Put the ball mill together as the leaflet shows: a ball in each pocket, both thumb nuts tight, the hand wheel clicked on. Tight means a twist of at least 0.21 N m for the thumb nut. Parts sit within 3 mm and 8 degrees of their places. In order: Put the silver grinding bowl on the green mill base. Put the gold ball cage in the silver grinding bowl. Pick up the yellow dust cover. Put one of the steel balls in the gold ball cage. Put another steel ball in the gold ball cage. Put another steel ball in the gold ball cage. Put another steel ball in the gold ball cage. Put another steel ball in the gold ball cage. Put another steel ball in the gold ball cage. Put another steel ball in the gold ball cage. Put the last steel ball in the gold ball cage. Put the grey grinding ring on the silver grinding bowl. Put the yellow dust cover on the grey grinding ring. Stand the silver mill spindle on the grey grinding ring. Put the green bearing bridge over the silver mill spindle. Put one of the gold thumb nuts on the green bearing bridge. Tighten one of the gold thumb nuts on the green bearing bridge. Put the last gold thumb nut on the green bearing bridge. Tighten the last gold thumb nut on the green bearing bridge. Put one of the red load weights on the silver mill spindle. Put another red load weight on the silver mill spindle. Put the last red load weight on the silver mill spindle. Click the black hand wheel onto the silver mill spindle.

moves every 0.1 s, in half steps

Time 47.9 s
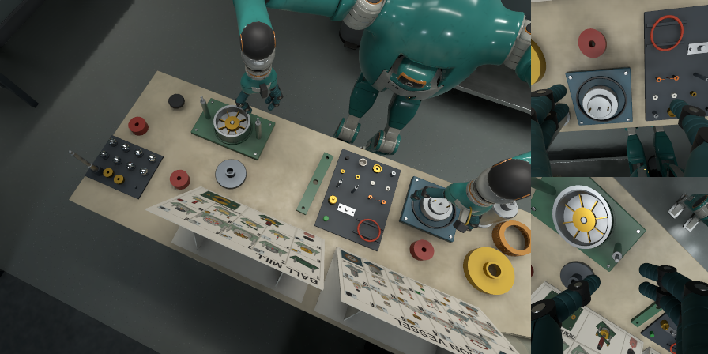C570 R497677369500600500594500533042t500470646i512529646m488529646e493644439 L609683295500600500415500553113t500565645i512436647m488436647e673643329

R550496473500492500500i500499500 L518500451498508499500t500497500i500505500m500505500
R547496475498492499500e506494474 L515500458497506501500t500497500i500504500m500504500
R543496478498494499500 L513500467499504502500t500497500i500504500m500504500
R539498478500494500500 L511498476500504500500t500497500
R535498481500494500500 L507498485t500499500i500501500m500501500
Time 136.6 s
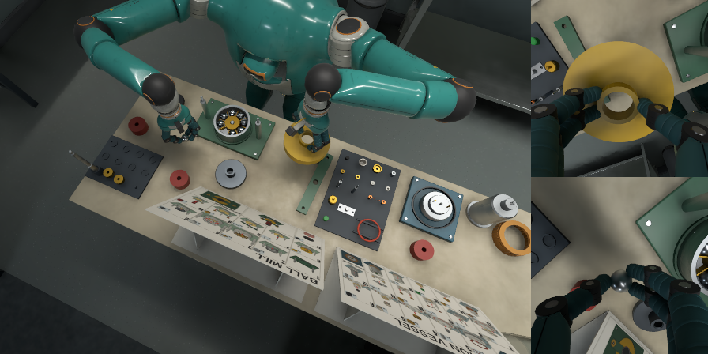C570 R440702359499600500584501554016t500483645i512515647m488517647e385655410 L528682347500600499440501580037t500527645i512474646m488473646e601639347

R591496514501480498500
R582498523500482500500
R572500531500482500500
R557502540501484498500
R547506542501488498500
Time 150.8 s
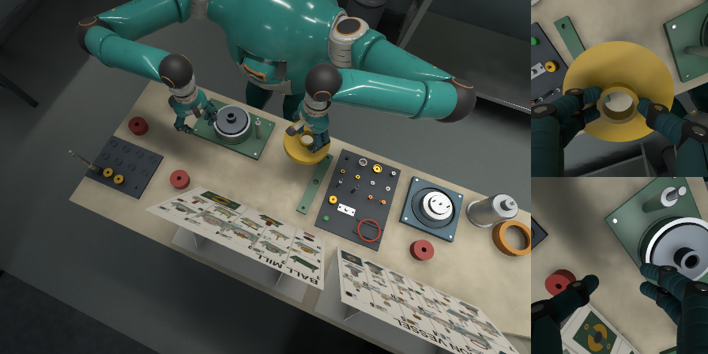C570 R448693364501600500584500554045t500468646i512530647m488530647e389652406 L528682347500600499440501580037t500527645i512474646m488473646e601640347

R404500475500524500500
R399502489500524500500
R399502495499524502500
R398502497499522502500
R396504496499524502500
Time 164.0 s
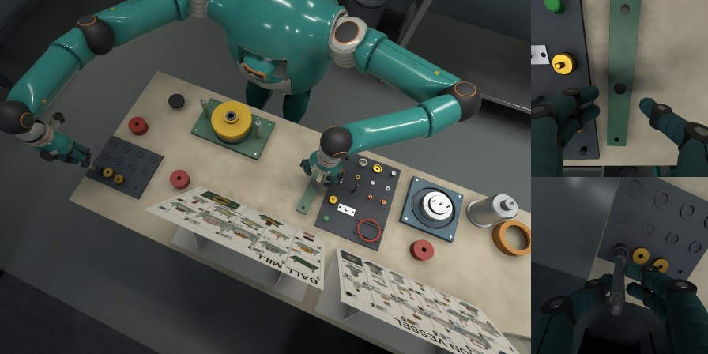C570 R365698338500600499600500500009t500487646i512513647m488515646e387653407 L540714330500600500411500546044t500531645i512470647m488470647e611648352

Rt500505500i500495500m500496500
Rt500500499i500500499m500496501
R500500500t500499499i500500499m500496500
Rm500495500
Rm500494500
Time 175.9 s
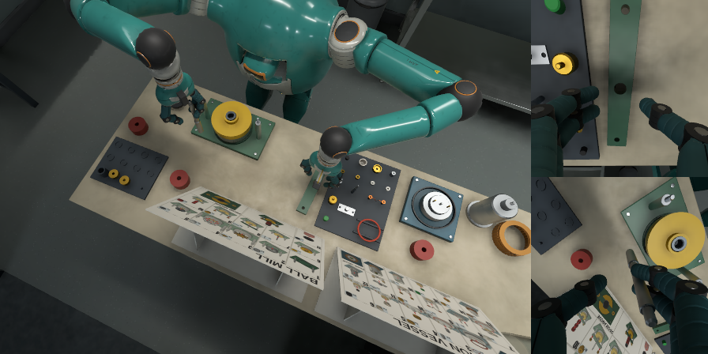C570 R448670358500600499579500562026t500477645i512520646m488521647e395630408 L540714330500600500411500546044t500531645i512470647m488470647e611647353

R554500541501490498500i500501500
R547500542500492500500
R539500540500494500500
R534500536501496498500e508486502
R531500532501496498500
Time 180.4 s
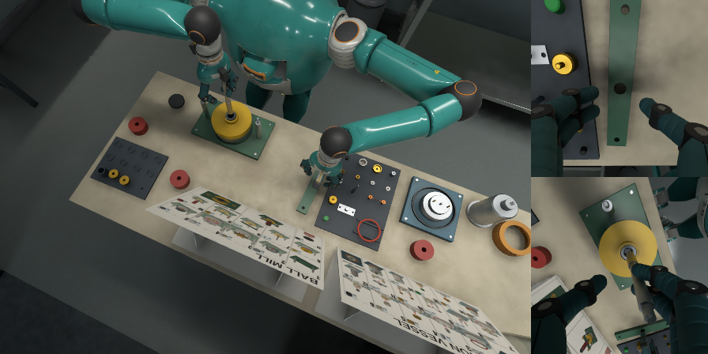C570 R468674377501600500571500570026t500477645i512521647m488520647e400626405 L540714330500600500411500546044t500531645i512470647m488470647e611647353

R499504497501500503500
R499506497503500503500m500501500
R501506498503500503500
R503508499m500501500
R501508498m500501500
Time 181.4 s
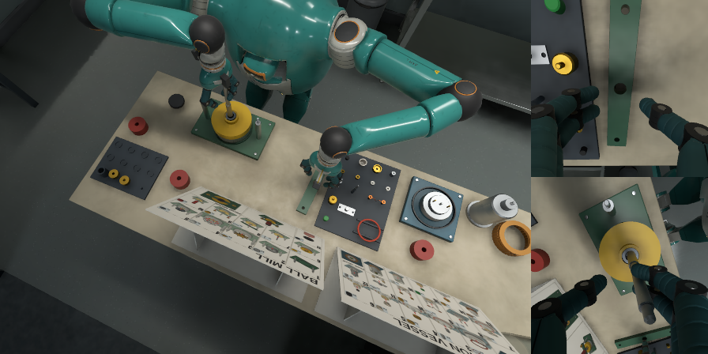C570 R468678376498600502571500571027t500477645i512520646m488522647e401628403 L540714330500600500411500546044t500531645i512470647m488470647e611647353

R500504500
R500502500
Rm500499500
hold
hold
R500500500
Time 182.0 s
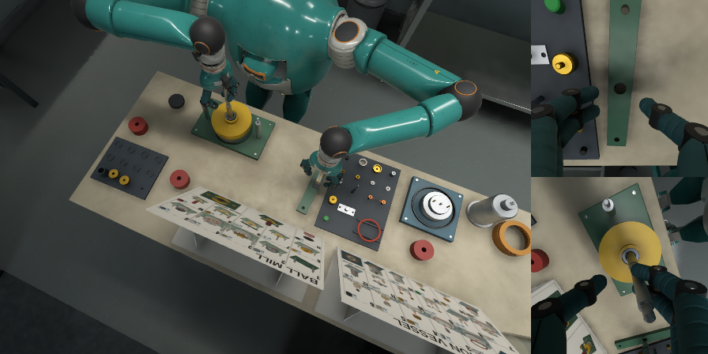C570 R468679376498600502571500571026t500477645i512520647m488522647e401628403 L540714330500600500411500546044t500531645i512470647m488470647e611647353

R500504500
R500506500i500501500
R500508500m500499500
R500508500
R500508500
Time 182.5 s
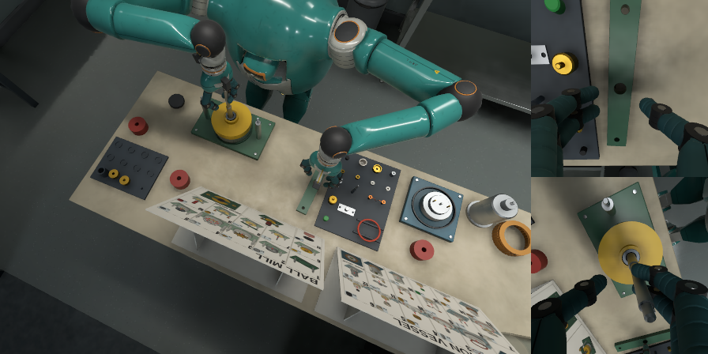C570 R468681376498600502571500571027t500477645i512521647m488522647e401629403 L540714330500600500411500546044t500531645i512470647m488470647e611647353

R502508501
R502508501
R500508500
R500508500m500498499
R500508500
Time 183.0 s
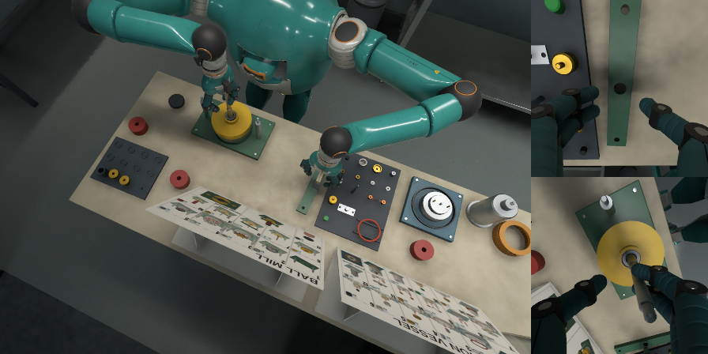C570 R468683376498600502571500571026t500477645i512521647m488521647e400630402 L540714330500600500411500546044t500531645i512470647m488470647e611647353

R499508502
R497510501
R498512499
R498512499
R500500500m500501501
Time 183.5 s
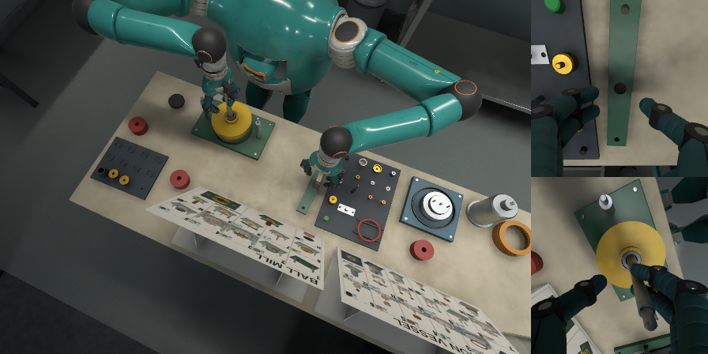C570 R468685377498600502571500571025t500477645i512520646m488519646e400631402 L540714330500600500411500546044t500531645i512470647m488470647e611647353

hold
Ri500502501m500501501
hold
hold
hold
R500502500
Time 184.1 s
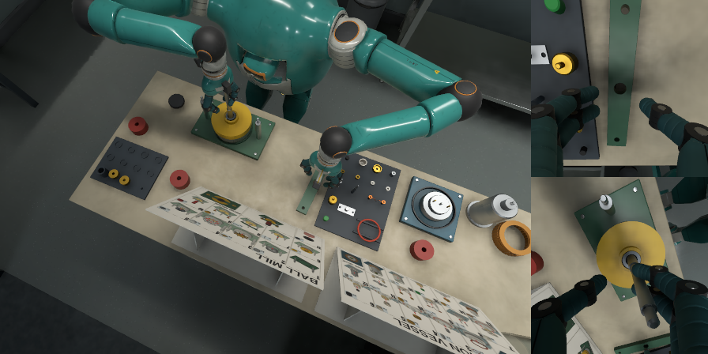C570 R468685377498600502571500571027t500477645i512522647m488521647e400631402 L540714330500600500411500546044t500531645i512470647m488470647e611647353

R501506503
R503508503
R505512504i500501500m500501500
R506514507i500501500
R506514507
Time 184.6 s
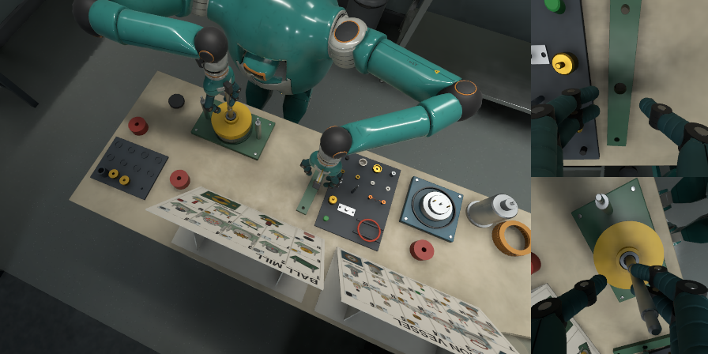C570 R469686377498600502571500571025t500477645i512520646m488520646e400632402 L540714330500600500411500546044t500531645i512470647m488470647e611647353

R506512507
R506514507m500503501
R505514504
R505512504i500503501
R505508504
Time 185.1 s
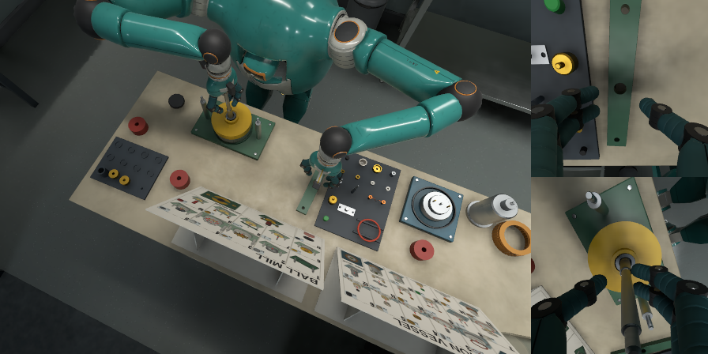C570 R470689379498600502571500571027t500477645i512521646m488522647e401633401 L540714330500600500411500546044t500531645i512470647m488470647e611647353

R503504503i500500501m500499500
Ri500499500m500499500
hold
hold
R503494503t500496501i500504500m500504500
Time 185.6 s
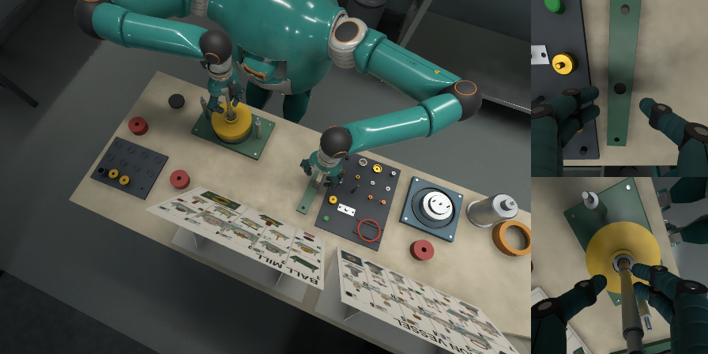C570 R471689379498600502571500571027t500477645i512521647m488521647e401633401 L540714330500600500411500546044t500531645i512470647m488470647e611647353

R504484506t500496500m500505500
R496476514t500493500i500507500m500507500
R484470521498500499500
R469466528496502498500t500497500
R456466528499502497500
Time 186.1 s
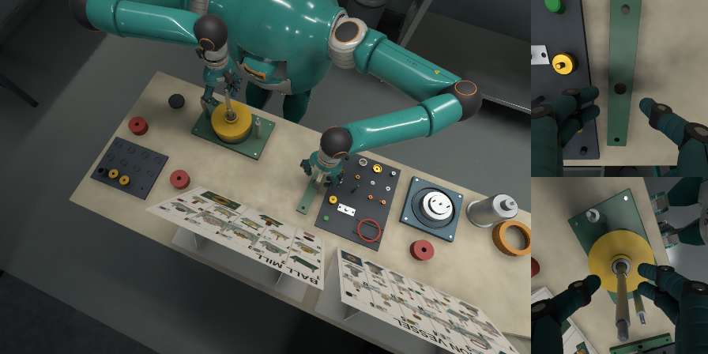C570 R468683384499600500571501570041t500470645i512528647m488528647e398629406 L540714330500600500411500546044t500531645i512470647m488470647e611647353

R439476507499502497500
R425488481501504498500
R417498459500504500500
R415506450500504500500
R415510445500504500500
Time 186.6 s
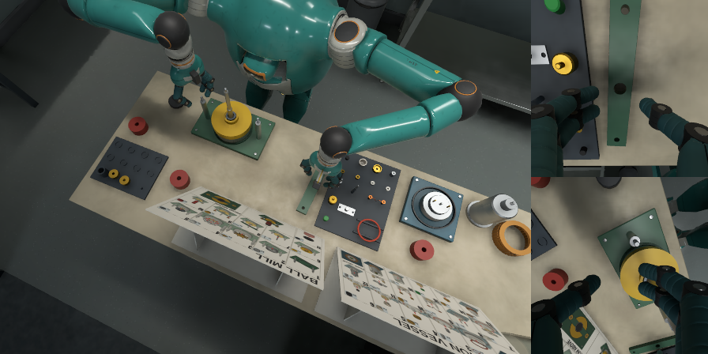C570 R448680378501600500573500568041t500470645i512529647m488529647e386634417 L540714330500600500411500546044t500531645i512470647m488470647e611647353

R416510443499504502500
R417510446499504502500e484512519
R416510448499504502500
R420514445499504502500
R421522441499504502500
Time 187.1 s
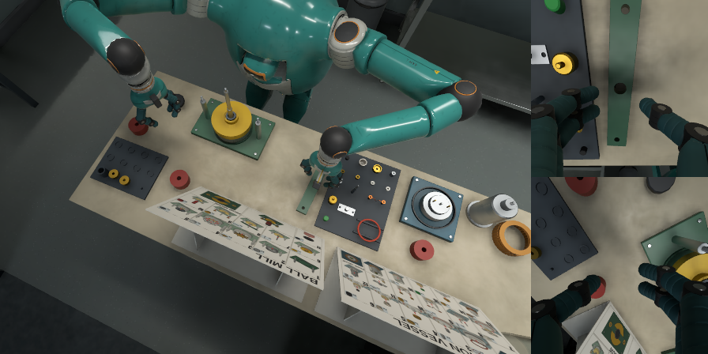C570 R428682365500600500575500566041t500470645i512529647m488529647e382638422 L540714330500600500411500546044t500531645i512470647m488470647e611648353

R429530438
R432534438499502502500
R432534438497504501500
R432536438
R437534440 L498504499
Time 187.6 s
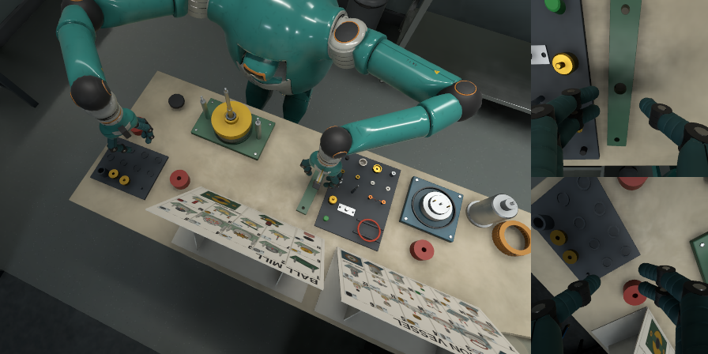C570 R406691347500600500578500563041t500470645i512529647m488529647e383645416 L540714330500600500411500546044t500531645i512470647m488470647e611648353

R443532443500502500500 L498508499
R447530449 L499514497
R450532455 L497516497
R462534463 L498518499
R472538469 L500520500
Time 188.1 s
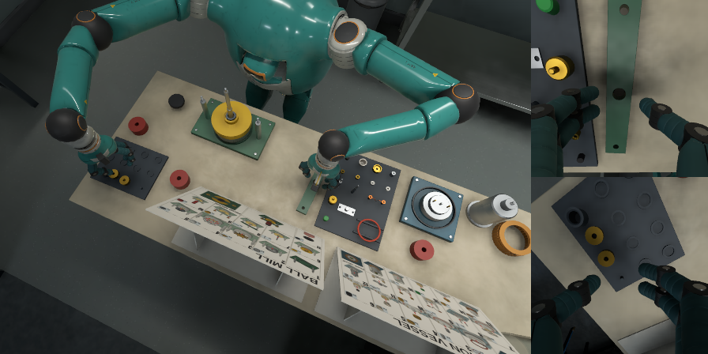C570 R392700334501600501578499563041t500470645i512529647m488529647e388650407 L539717330500600500411500546044t500531645i512470647m488470647e610649352

R482540483 L500518500
R490540493499502502500 L498516499
R495534497 L498514499
R496530498 L500512500
R496522498 L500510500
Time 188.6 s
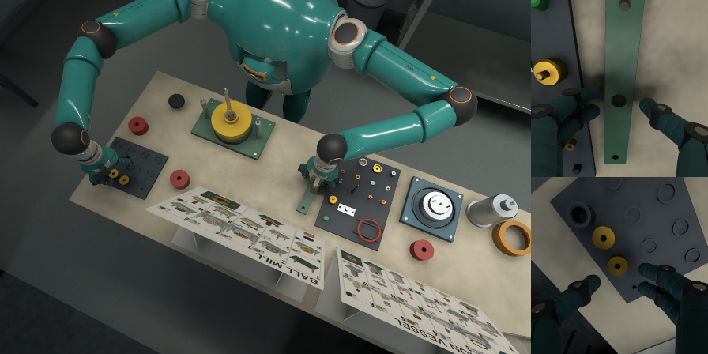C570 R389709332500600500579500562041t500470645i512529647m488529647e389655405 L539721330500600500411500546044t500531645i512470647m488470647e610650351

R498512499 L500506500
R498504499 L502504501
hold
R500500500
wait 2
L500502500
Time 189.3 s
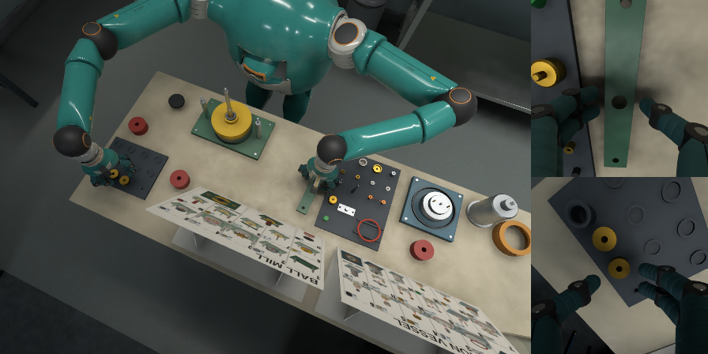C570 R389712331500600500579500562041t500470645i512529647m488529647e389656405 L539723330500600500411500546044t500531645i512470647m488470647e610651351

L500504500
L500504500
L500504500
L500504500
L500504500
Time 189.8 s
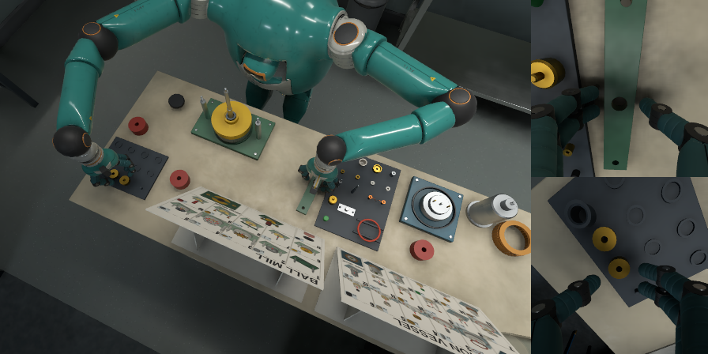C570 R389712331500600500579500562041t500470645i512529647m488529647e389656405 L539724330500600500411500546044t500531645i512470647m488470647e610651351

L500506500
L499506502
L500500500
Lm500499500
hold
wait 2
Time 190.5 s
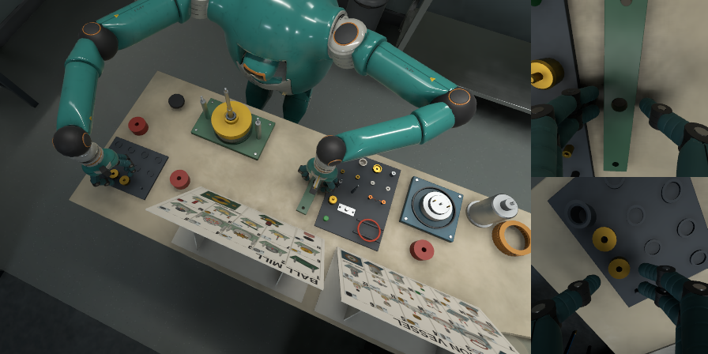C570 R389712331500600500579500562041t500470645i512529647m488529647e389656405 L539724330500600500411500546044t500531645i512470647m488470647e610651351

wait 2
L500502500t500496500i500504500m500504500
Lt500495500i500505500m500505500
Li500505500m500505500
Lt500495500i500505500m500505500
L497502501t500495500i500505500m500505500
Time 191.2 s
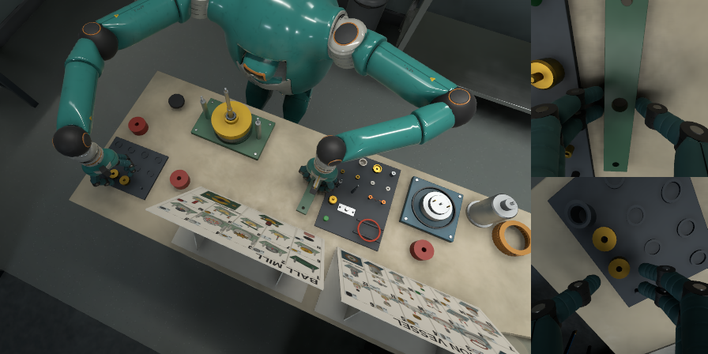C570 R389712331500600500579500562041t500470645i512529647m488529647e389656405 L539724330500600500411500546035t500526645i512474647m488474647e610651351

Lt500498500i500505500m500505500
Li500501500m500501500
Lt500491497i500507498m500507498
Lt500481493i500514495m500514495
L500502500t500475489i500519493m500519493
Lt500477490
Lt500477490i500519494m500519494
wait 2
L500498500
L500494500
L500490500
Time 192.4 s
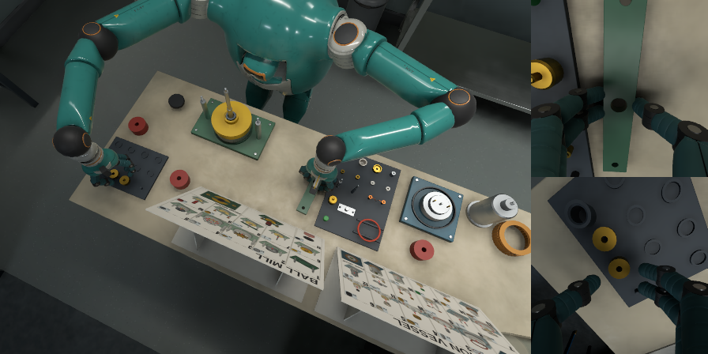C570 R389712331500600500579500562041t500470645i512529647m488529647e389656405 L539724330500600500411500546028t500522645i512477646m488477646e610651351

L500486500
L500484500
L500484500
L498486499
L498488499
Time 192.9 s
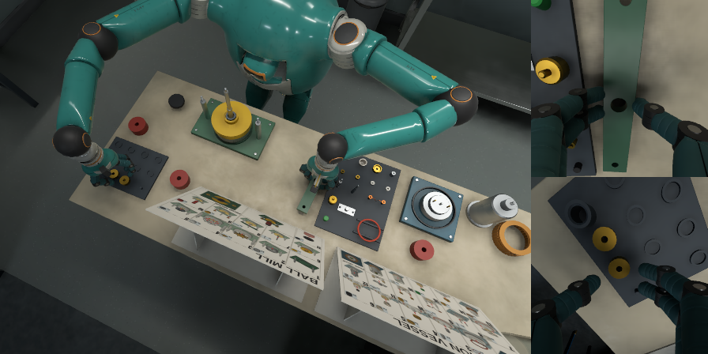C570 R389712331500600500579500562041t500470645i512529647m488529647e389656405 L539720330500600500411500546028t500522645i512477646m488477646e610650351

L500492500
L502494501
hold
hold
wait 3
L500492500500502500500
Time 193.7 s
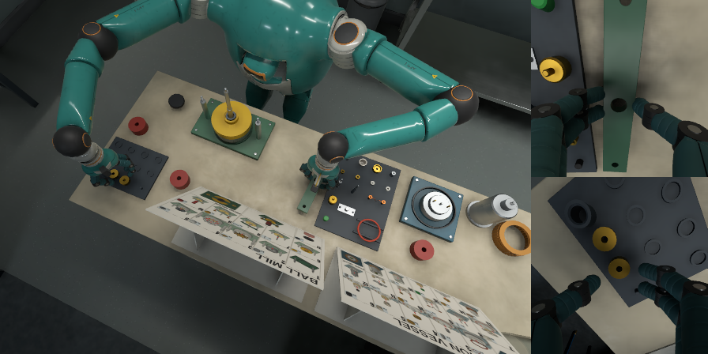C570 R389712331500600500579500562041t500470645i512529647m488529647e389656405 L539719330500600500411500546028t500522645i512477646m488477646e610650351

L500486500
L499476502500504500500
L499468502500504500500
L501456503500506500500
L502448501500506500500
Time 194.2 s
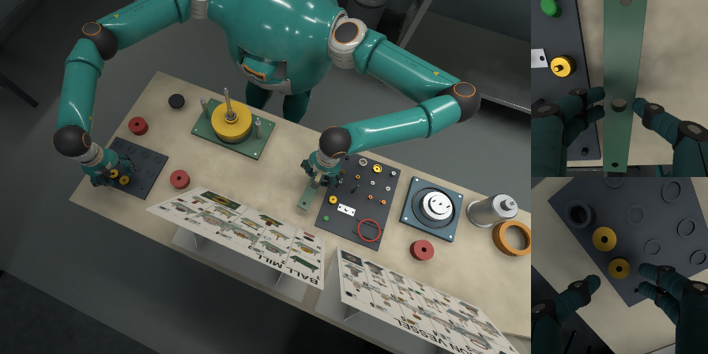C570 R389712331500600500579500562041t500470645i512529647m488529647e389656405 L539712330500600500413500549028t500522645i512477646m488477646e610648352

L499440502500508500500
L495434502500512500500
L488428508500518500500
L479426512500522500500
L471432520500526500500
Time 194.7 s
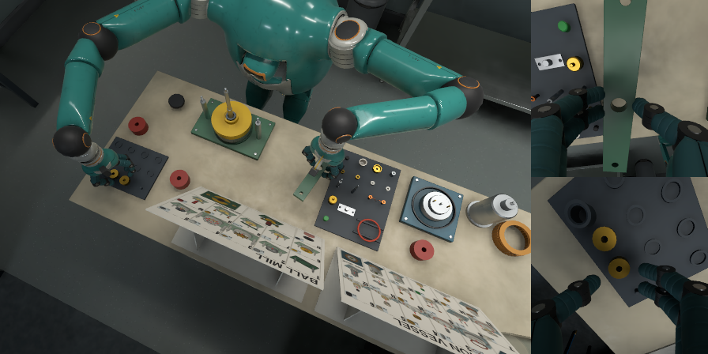C570 R389712331500600500579500562041t500470645i512529647m488529647e389656405 L537694332500600500420500561028t500522645i512477646m488477646e609644352

L465440528500530500500e469482481
L462450531501532498500e465480480
L460458530501532498500e461486475
L460460530500530500500
L458460529500530500500
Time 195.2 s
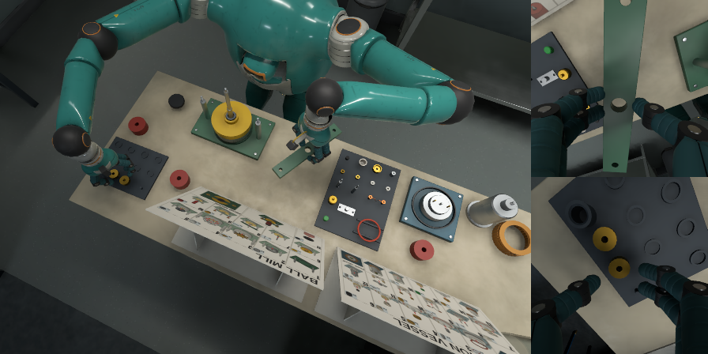C570 R389711331500600500579500562041t500470645i512529647m488529647e389656405 L528682339500600500439500579028t500522645i512477646m488477646e599640346

L460462530500532500500
L460460530500532500500
L458460529502532501500
L456462528500532500500
L453466529500532500500e448474489
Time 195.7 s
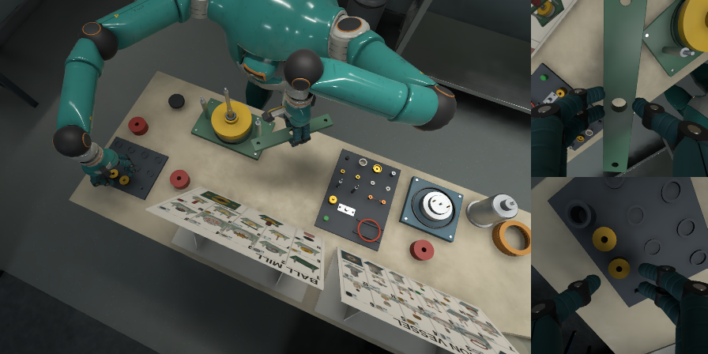C570 R389712331500600500579500562041t500470645i512529647m488529647e389656405 L515671347500600500467500595028t500522645i512477646m488477646e586636340

L453468531500532500500e451462497
L448472535500530500500e446466497
L446476541500530500500e439474494
L440484545502532501500e436472499
L436486547501532503500e434466505
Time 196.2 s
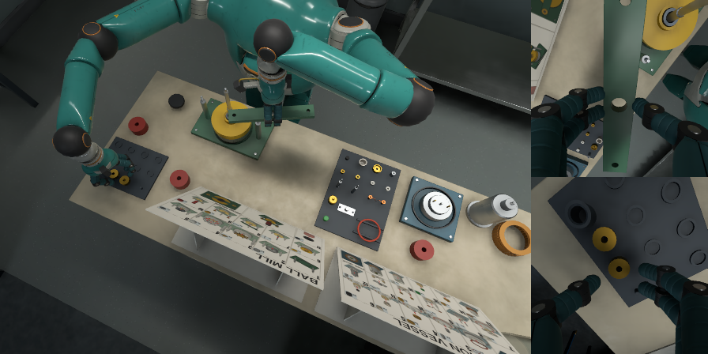C570 R389711331500600500579500562041t500470645i512529647m488529647e389656405 L501664358500600500497500600028t500522645i512477646m488477646e570628340

L438492548500528500500e430476503
L441490547500526500500e428482502
L446496541500524500500e435492503
L449496534499524502500e442494506
L454500534500522500500e444496507
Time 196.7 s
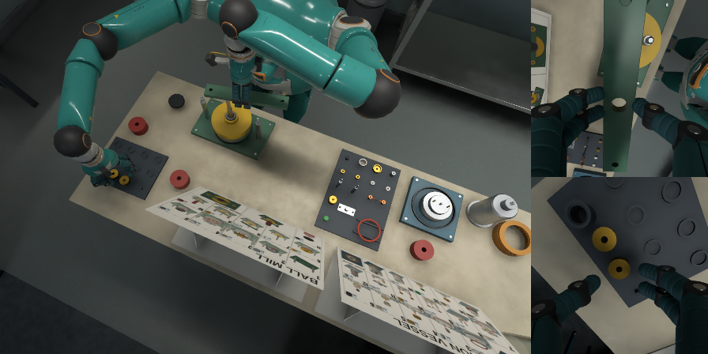C570 R389712331500600500579500562041t500470645i512529647m488529647e389656405 L485663369500600500521500598028t500522645i512477646m488477646e552624341

L458494533500518500500
L462498529502516501500
L467502524502516501500
L470502521499514502500
L475502521499512502500
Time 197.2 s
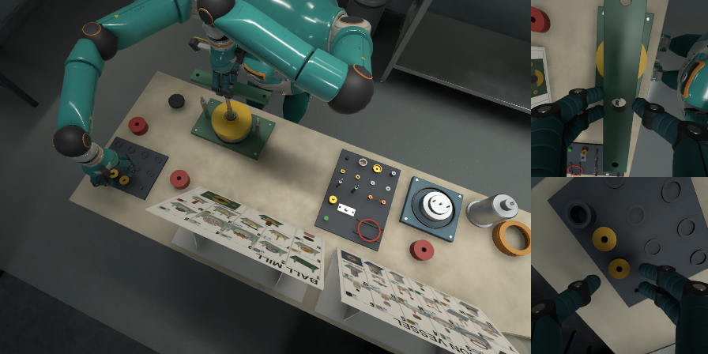C570 R389712331500600500579500562041t500470645i512529647m488529647e389656405 L476663376500600500535500594028t500522645i512477646m488477646e539623343

L481506518500508500500
L488508512500506500500
L493510506
L497508501
hold
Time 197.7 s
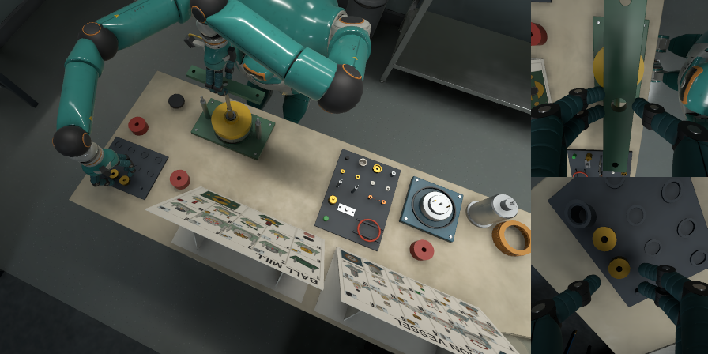C570 R389712331500600500579500562041t500470645i512529647m488529647e389656405 L472665380500600500541500591028t500522645i512477646m488477646e535624344

hold
hold
L501502498
L499506497
L497508497
L496508498
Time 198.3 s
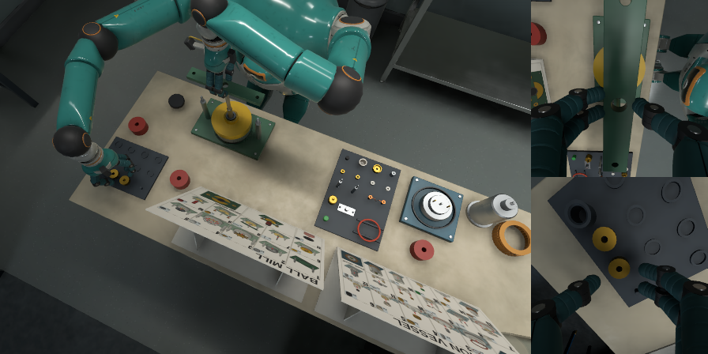C570 R389712331500600500579500562041t500470645i512529647m488529647e389656405 L472666379500600500541500591028t500522645i512477646m488477646e535625343

L498510499
L500510500
L500510500
L500510500
L500510500
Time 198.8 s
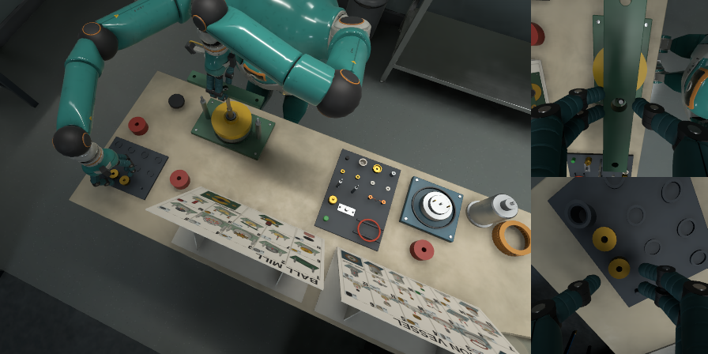C570 R389712331500600500579500562041t500470645i512529647m488529647e389656405 L472669379500600500541500591028t500522645i512477646m488477646e535626342

L499510502
L499510502
L500510500t500478491i500519493m500519493e503500499
L500512500e503500499
L500510500e501502498
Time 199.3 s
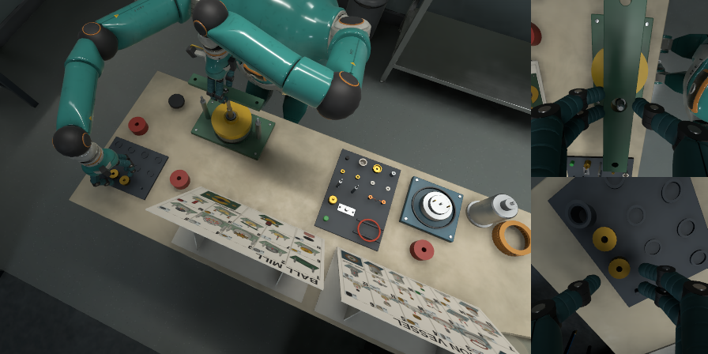C570 R389712331500600500579500562041t500470645i512529647m488529647e389656405 L472673379500600500541500591028t500522645i512477646m488477646e535627342

L500510500e499506497
L499510502e501504498
L499512502
L500510500
L500508500
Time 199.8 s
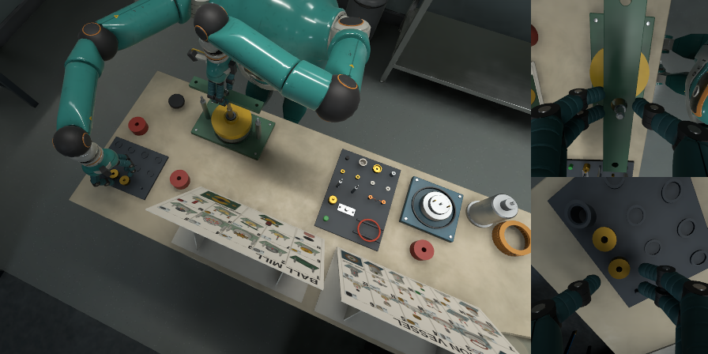C570 R389712331500600500579500562041t500470645i512529647m488529647e388656405 L471676379500600500541500591028t500522645i512477646m488477646e535629341

L502510501
L502510501
L500510500
L500510500
L500510500
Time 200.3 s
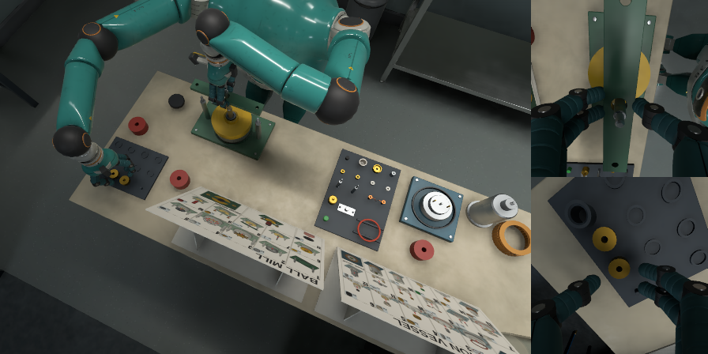C570 R389712331500600500579500562041t500470645i512529647m488529647e389656405 L472679380500600500541500591028t500522645i512477646m488477646e535630341

L500510500
L500510500
L500510500
L501510498
L501508498
